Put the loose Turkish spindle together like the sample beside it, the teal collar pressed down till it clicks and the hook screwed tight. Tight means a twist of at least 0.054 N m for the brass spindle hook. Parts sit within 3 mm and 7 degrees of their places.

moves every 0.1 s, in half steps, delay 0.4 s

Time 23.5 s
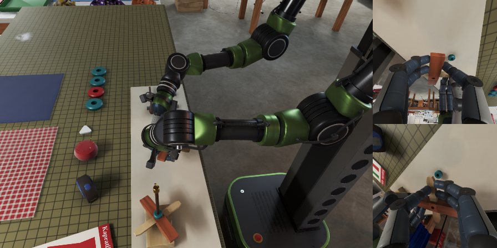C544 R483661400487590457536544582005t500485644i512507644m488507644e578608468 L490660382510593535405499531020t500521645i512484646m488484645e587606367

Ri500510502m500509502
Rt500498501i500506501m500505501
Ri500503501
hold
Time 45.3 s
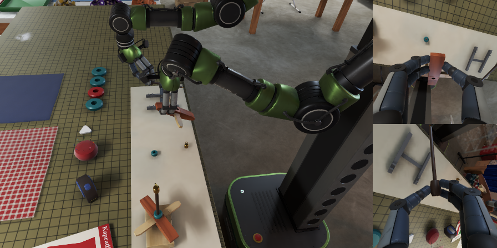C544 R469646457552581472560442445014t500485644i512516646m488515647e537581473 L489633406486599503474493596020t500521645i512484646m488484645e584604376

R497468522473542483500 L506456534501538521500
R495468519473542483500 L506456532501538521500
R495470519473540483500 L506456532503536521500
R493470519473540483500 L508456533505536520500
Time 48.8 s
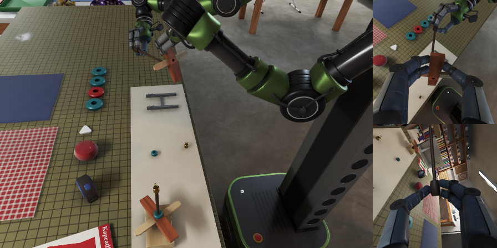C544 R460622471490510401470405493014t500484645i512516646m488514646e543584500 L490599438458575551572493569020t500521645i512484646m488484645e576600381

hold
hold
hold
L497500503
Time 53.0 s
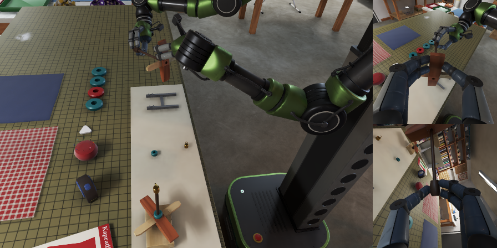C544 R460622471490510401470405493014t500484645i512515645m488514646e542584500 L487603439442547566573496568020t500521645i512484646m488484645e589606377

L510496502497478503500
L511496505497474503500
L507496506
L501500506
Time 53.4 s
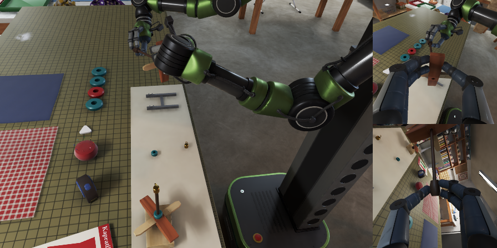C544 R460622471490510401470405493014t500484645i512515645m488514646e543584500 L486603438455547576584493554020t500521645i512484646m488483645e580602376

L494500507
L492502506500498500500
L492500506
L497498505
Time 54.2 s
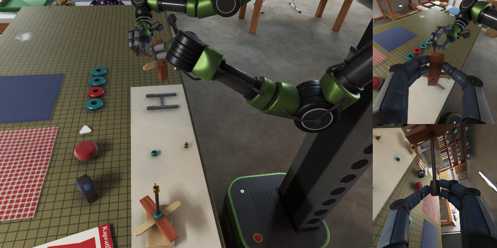C544 R460622471490510401470405493014t500484645i512515645m488514646e542584500 L485603440444547568576495565020t500521645i512484646m488483645e585605377

L483504518
L465506541
L448510559498500500500
L443510566t500477490i500520491m500519492
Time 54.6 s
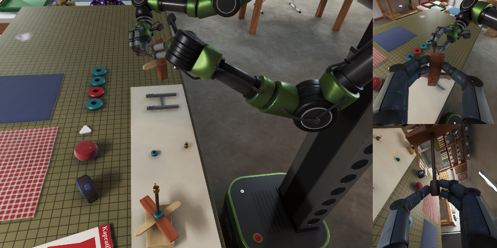C544 R460622471490510401470405493014t500484645i512515645m488514646e543584500 L485603441444547568576495565020t500521645i512484646m488483645e584604377

L442510568499498498500t500474488i500523490m500521491
L443510566t500471485i500525487m500524489
L449508557498498500500t500469484i500526487m500525488
L457508549
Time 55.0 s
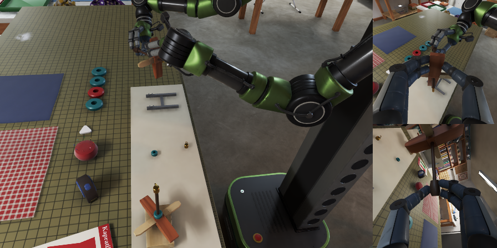C544 R460622471490510401470405493014t500484645i512515645m488514646e543584500 L479604447444548568576495565020t500521645i512484646m488483645e580602380

L468504537498500500500t500470485
L479504528
L487502519
L493500513t500475489i500523490m500521491
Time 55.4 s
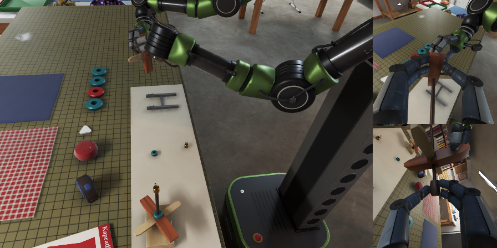C544 R460622471490510401470405493014t500484645i512515645m488514646e543584500 L470606457445549567575495566019t500520644i512484646m488483645e571596385

Lt500479492i500519492m500518493
hold
hold
Lt500484494i500515494m500513495
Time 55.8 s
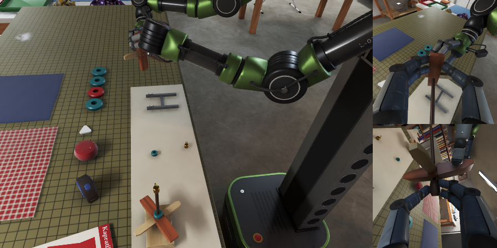C544 R460622471490510401470405493014t500484645i512515645m488514646e543584500 L465608463445550567575495566019t500520644i512484646m488483645e566591388

Lt500494498i500505498m500505498
Lt500501500i500499500m500499500
Lt500502500i500498500m500498500
Lt500503500i500497500m500497500
Lt500504500i500496500m500496500
Lt500509500i500489500m500490500
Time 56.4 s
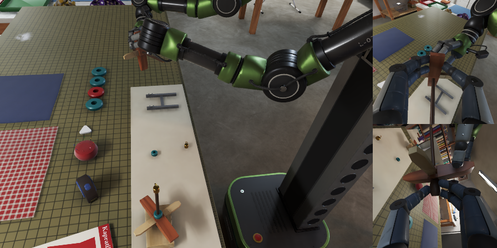C544 R460622471490510401470405493014t500484645i512515645m488514646e543584500 L465608463445550567575495566021t500521645i512484646m488483645e565590389

Lt500506501m500491501
hold
hold
Lm500498500
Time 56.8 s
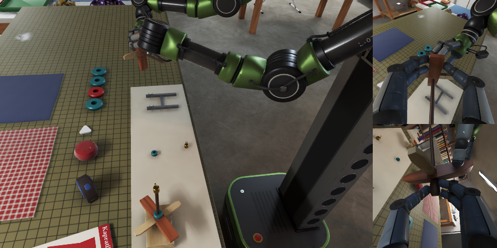C544 R460622471490510401470405493014t500484645i512515645m488514646e543584500 L465608463445550567575495566027t500525645i512481646m488480646e565590389

hold
L505496495m500499500
L514480485500498500500
L528464470502494499500
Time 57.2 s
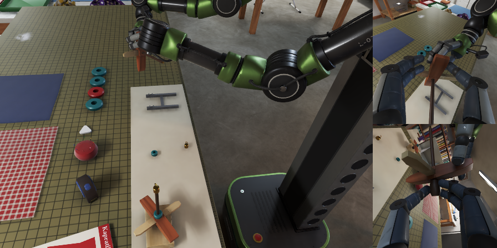C544 R460622471490510401470405493014t500484645i512515645m488514646e543584500 L465608463445550567575495566042t500531646i512471646m488471646e565590389

L543466451509484498500
L555482435517472496500
L557500426522462495500
L551510420526458496500
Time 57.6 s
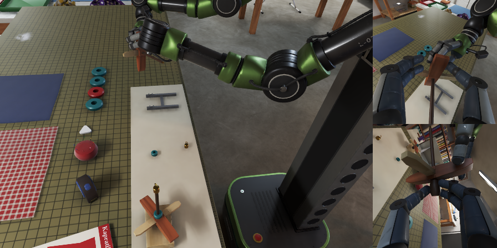C544 R460622471490510401470405493014t500484645i512515645m488514646e543584500 L465607463445550567575495566043t500531646i512471646m488470646e566591389

L535516416526456496500
L518522410524456496500
L505530404520454493500
L496538398515454487500
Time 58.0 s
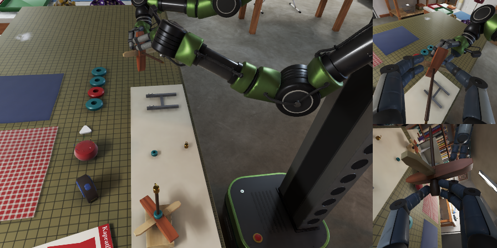C544 R460622471491510401470405493014t500484645i512515645m488514646e543584500 L472603454438547563566489574043t500531646i512471646m488470646e577600384

L494552400507456481500
L497560403500460475500
L502572416492468467500
L507576430487476462500
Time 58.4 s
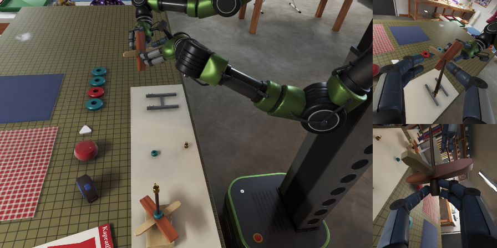C544 R460622471490510401470405493014t500484645i512515645m488514646e542584500 L476606442426542553549478584043t500531646i512471646m488470646e592607378

L507578446484484457500
L507580456485488453500
L501582461485490451500
L498582465485490451500
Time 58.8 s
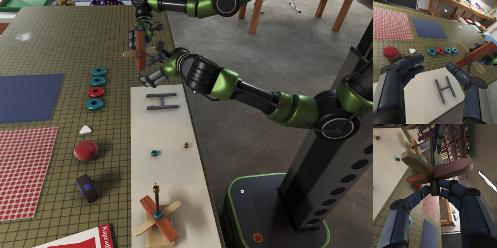C544 R460622471490510401470405493014t500484645i512515645m488514646e542584500 L474616424421550535523471593043t500531646i512471646m488470646e599610375

L493582463487490452500
L489582462489490452500
L489582462492490451500
L491582463492488451500
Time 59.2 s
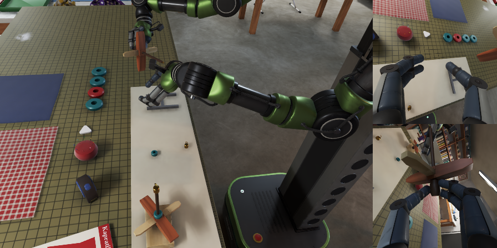C544 R460622471490510401470405493014t500484645i512515645m488514646e542584500 L475630416434571524508475596043t500531646i512471646m488470646e596609375

L499578461492488451500
L509572457491488452500
L522562454489490452500
L532554452487490453500
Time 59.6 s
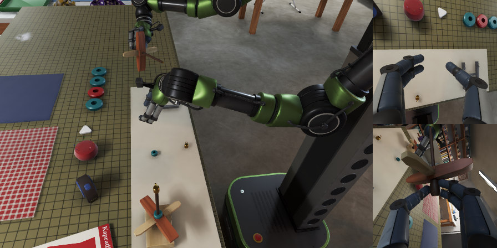C544 R460622471490510401470405493014t500484645i512515645m488514646e543584500 L474644411454587516497481598043t500531646i512471646m488470646e586605375

L536548455485490459500
L534548461487492468500
L525544473491494479500
L516536485495498488500
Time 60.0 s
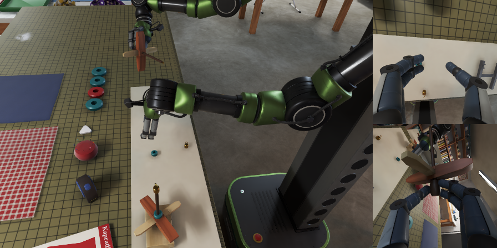C544 R460622471490510401470405493014t500484645i512515645m488514646e543584500 L474657404478597509486488598043t500531646i512471646m488470646e576600375

L510524494
Rt500514495i500487495m500485494
L502502499
hold
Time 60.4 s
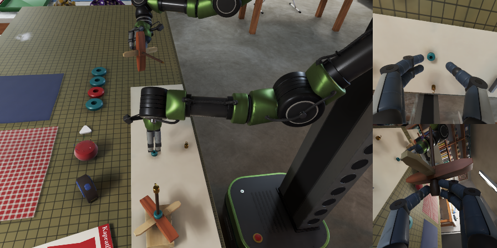C544 R460622471490510401470405493014t500484645i512515645m488514646e543584500 L480665398498600502480498598043t500531646i512471646m488470646e571597374

hold
hold
L500514498t500497499i500501500m500501500
L499528498t500491498i500506499m500506499
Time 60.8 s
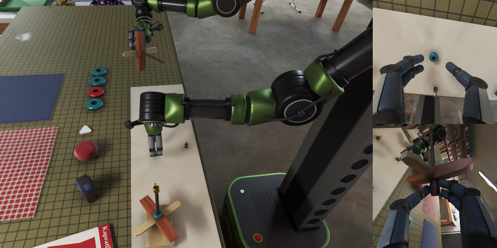C544 R460622471490510401470405493014t500484645i512515645m488514646e543584500 L481668397500600501480499598043t500531646i512471646m488470646e570596374

L499536498t500497499i500502500m500502500
L499530498500498500500t500491498i500507499m500507499
L500522498t500503501i500499501m500499501
L500512498
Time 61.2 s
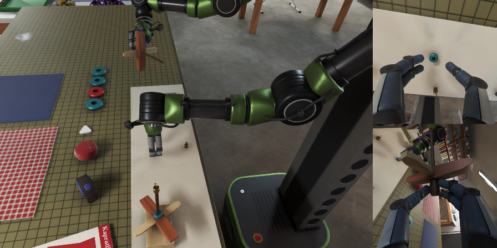C544 R460622471490510401470405493014t500484645i512515645m488514646e543584500 L480669397500600501480499598041t500529645i512471646m488471646e569596374

hold
Lm500499500
hold
hold
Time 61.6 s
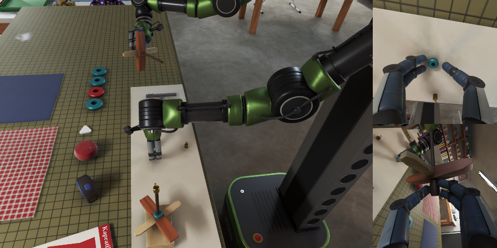C544 R460622471490510401470405493014t500484645i512515645m488514646e543584500 L480674397500600501479499598032t500524644i512475646m488475646e567594374

Lt500495500i500505500m500505500
hold
Lt500495500i500505500m500505500
Lt500495500i500505500m500505500
Lt500495500i500505500m500505500
Lt500495500i500505500m500505500
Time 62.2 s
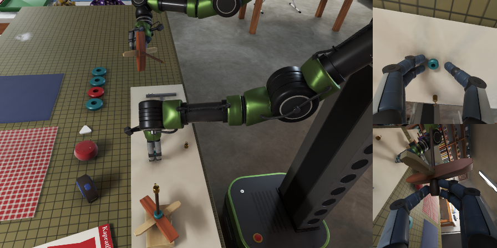C544 R460622471490510401470405493014t500484645i512515645m488514646e543584500 L480675397500600501479499598036t500527645i512474647m488474647e566594374

Lt500495500i500505500m500505500
Lt500495500i500505500m500505500
Lt500495500i500505500m500505500
Lt500498500i500505500m500505500
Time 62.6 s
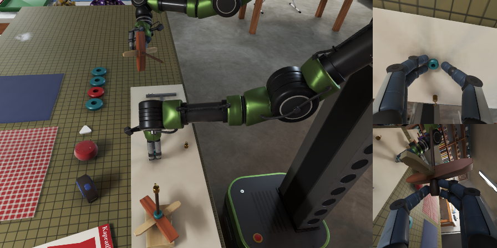C544 R460622471490510401470405493014t500484645i512515645m488514646e543584500 L480675397500600501479499598025t500521645i512479647m488479647e566594374

Lt500494498i500505498m500505498
Lt500481491i500514494m500515494
Lt500470482i500523488m500523488
Lt500468479i500525487m500527486
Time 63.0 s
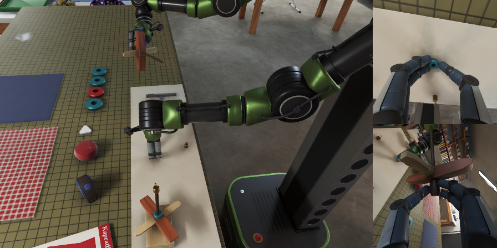C544 R460622471490510401470405493014t500484645i512515645m488514646e543584500 L480675397500600501479499598014t500516646i512485647m488485647e566594374

Lt500470481m500528485
Lt500471483i500525487
L502494499t500474485i500524488m500527486
L504474501501502502500t500479490i500520491m500522490
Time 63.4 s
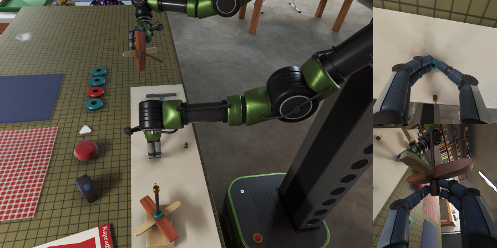C544 R460622471490510401470405493014t500484645i512515645m488514646e543584500 L480675397500600501479499598008t500512644i512488646m488486647e566594374

L503452505505502503500t500480490i500519491m500521490
L504432516516504512500
L504424524526506519500
L508426533533508525500t500478489i500520491m500522490
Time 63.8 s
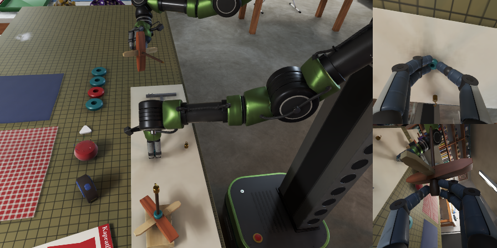C544 R460622471490510401470405493014t500484645i512515645m488514646e543584500 L480675397500600501479499598008t500511643i512487646m488486647e566594374

L509432537536508528500t500475486i500522489m500525487
L513436538538508530500t500472484i500525488m500527486
L515436539538508530500t500471483i500526487m500528485
L517436539540508530500
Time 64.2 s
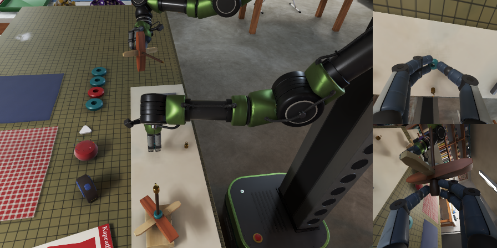C544 R460622471490510401470405493014t500484645i512515645m488514646e543584500 L479668398497600505481495598008t500512644i512487646m488486647e571597373

L519434540540508530500
L523432539539508532500
L526430537537508532500
L528428538537508532500
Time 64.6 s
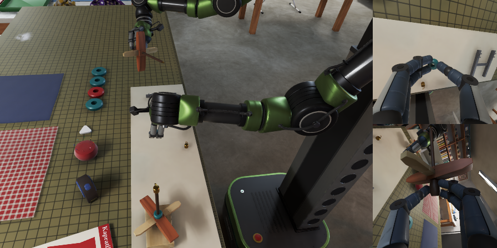C544 R460622471490510401470405493014t500484645i512515645m488514646e543584500 L481655406481594527489471595008t500512644i512487646m488486647e580603372

L528428538537506532500
L530426538537506532500
L532428537537506532500
L534426537539506532500
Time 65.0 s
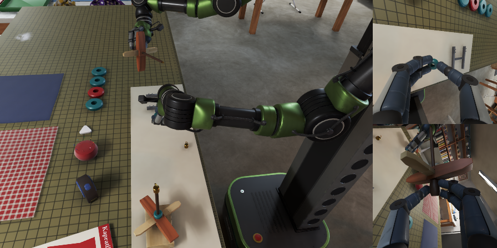C544 R460622471490510401470405493014t500484645i512515645m488514646e543584500 L483645413467582546500451587008t500512644i512487646m488486647e589607371

L535424535539506532500
L536420538539506532500
L536418540537506532500
L529426540532504528500
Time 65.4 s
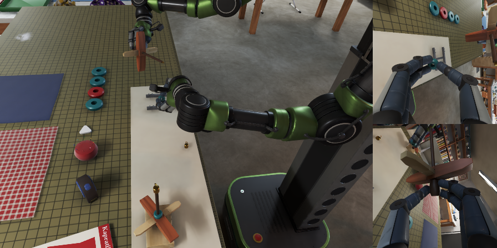C544 R460622471490510401470405493014t500484645i512515645m488514646e543584500 L487633419456565563512435575008t500512644i512487646m488486647e597609371

L519442540527504523500
L503464538519502515500t500474485i500525487
L490484531t500479490i500520491m500523489
R502498499 L489494520t500481491i500519491m500522489
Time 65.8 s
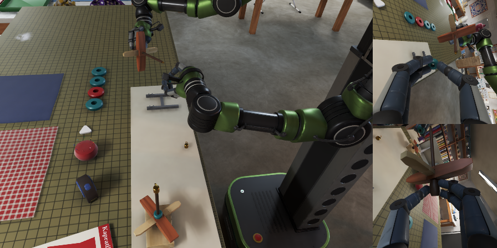C544 R460622471490510401470405493014t500484645i512515645m488514646e542584500 L492620426449542575527425560008t500512644i512487646m488486647e603611371

hold
hold
hold
L504498499
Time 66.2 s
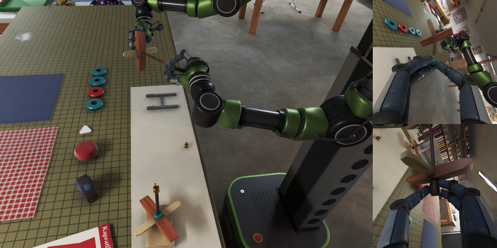C544 R460622471490510401470405493014t500484645i512515645m488514646e542584500 L494612432447528580535421551008t500512644i512487646m488486646e604611372

hold
hold
L491500504495508495500
L479502509490514489500
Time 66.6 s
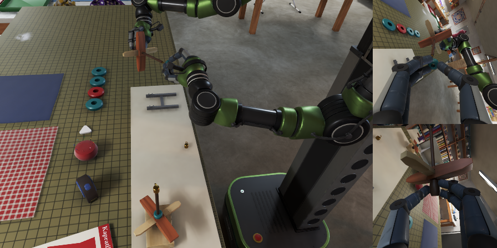C544 R460622471490510401470405493014t500484645i512515645m488514646e542584500 L492612434447526580536421550008t500513644i512487646m488486646e603611373

L479500509490516489500
L484500506492510492500
hold
L500498500498502500500
hold
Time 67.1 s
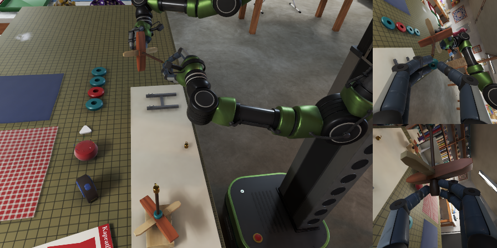C544 R460622471490510401470405493014t500484645i512515645m488514646e542584500 L491612435450529581536421550008t500513644i512487646m488486646e600610373

hold
hold
L502498499
hold
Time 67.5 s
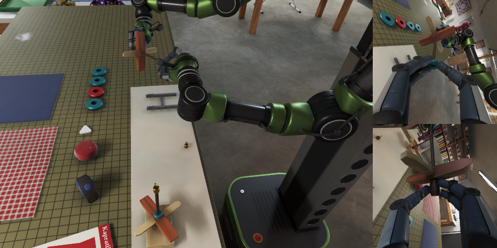C544 R460622471490510401470405493014t500484645i512515645m488514646e542584500 L489613436454533583535422551008t500513644i512487646m488486646e595609373

hold
hold
L500500502498500500500
L497502505
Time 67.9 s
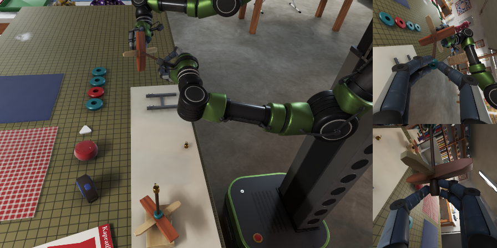C544 R460622471490510401470405493014t500484645i512515645m488514646e542584500 L489613436455533583536422551008t500513644i512487646m488486646e595609373

L492502506
L493500504
L493498502
L494496501500498500500
L496496501
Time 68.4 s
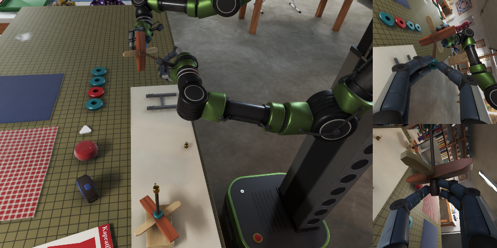C544 R460622471490510401470405493014t500484645i512515645m488514646e542584500 L489613436455534582535422552008t500513644i512487646m488486646e595609373

L498496501501496502500
Rt500515494m500487494 L500498502503494505500
L501502502505492505500
L505504503506488508500
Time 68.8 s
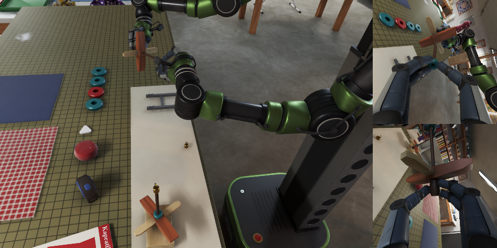C544 R460622471490510401470405493014t500484645i512515645m488514646e542584500 L487613437455534582535422552008t500513644i512487646m488486646e593608374

L507506504506486508500
L509506504508482510500
L509506504509480513500
L507504506511478515500
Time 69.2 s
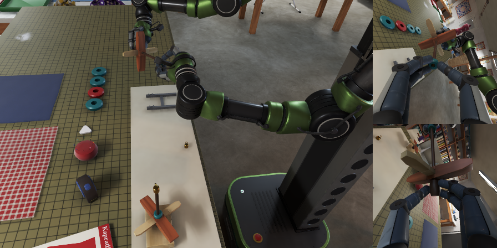C544 R460622471490510401470405493014t500483645i512515645m488513646e542584500 L487613438451532581535422552008t500513644i512487646m488486646e594608374

L505502503511480515500
L501500502508484510500
L501500502504490507500
L500500502503494503500
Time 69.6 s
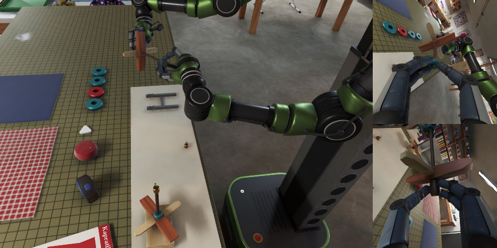C544 R460622471491510401470405493014t500484645i512515645m488514646e542584500 L487614439442526577534422552008t500513644i512487646m488486646e599610374

hold
hold
hold
hold
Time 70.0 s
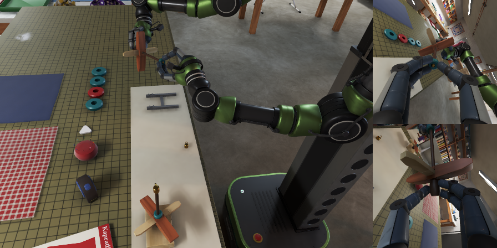C544 R460622471491510401470405493014t500483645i512515645m488514646e542584500 L487614439434519573535422552008t500513644i512487646m488487646e603611374

L483502518
L463506540500498500500
L446508559
L443508564498498500500
L449508555
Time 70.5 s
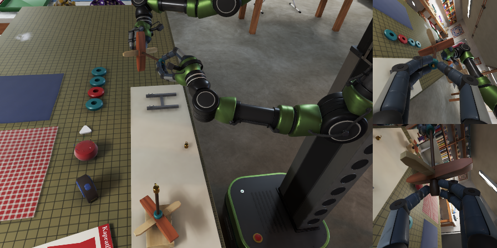C544 R460622471490510401470405493014t500484645i512515645m488514646e542584500 L487614440434518573534421551008t500513644i512487646m488487646e603611375

L463506542t500477489i500522489m500524487
L477504527500498500500t500474487i500524488m500527486
L488500516
Lt500474486m500526486
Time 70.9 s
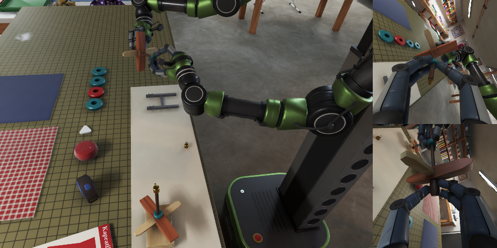C544 R460622471490510401470405493014t500483645i512515645m488514646e542584500 L478616448433519572534421552008t500513644i512487646m488487646e595609378

hold
L502498500
hold
hold
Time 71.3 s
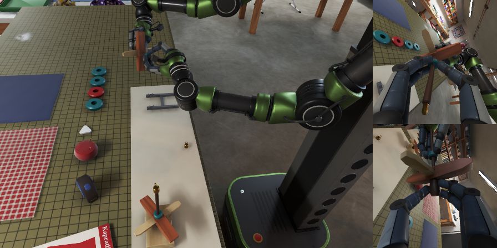C544 R460622471490510401470405493014t500483645i512515645m488514646e543584500 L474617453433519571533421552008t500513645i512488646m488487646e589606381

hold
Lt500486494i500512495m500514494
Lt500501500i500501500m500501500
Lt500501500i500499500m500499500
Lt500502500i500497500m500497500
Lt500503500i500496500m500496500
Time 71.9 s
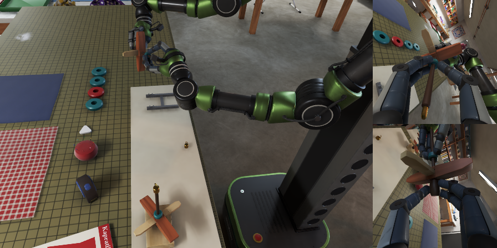C544 R460622471490510401470405493014t500483645i512515645m488514646e542584500 L474617454432519571533421552008t500513645i512488646m488487646e588606381

Lt500508500i500491500m500492500
Lt500511500i500488500m500488500
Lt500509500i500491500m500492500
Lt500505500
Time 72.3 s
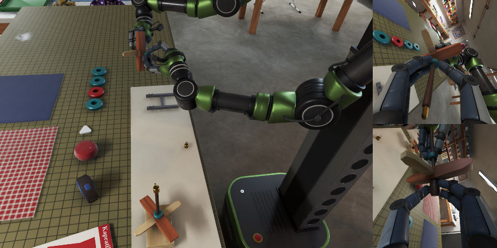C544 R460622471490510401470405493014t500483645i512515645m488514646e542584500 L474617454432519571533421552013t500516645i512486646m488485647e588606381

hold
Rt500516493m500488495
hold
L505498497495504497500
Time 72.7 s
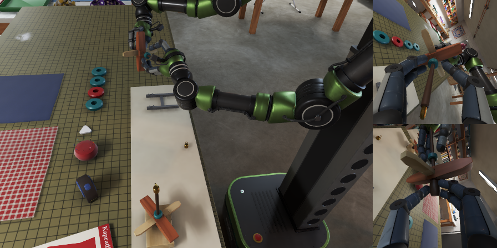C544 R460622471490510401470405493014t500483645i512515645m488514646e542584500 L474617454432519571533421552033t500525645i512476646m488475646e588606381

L508496492486512488500
L511494488480518483500
L512494484475522477500
L512496484473524475500
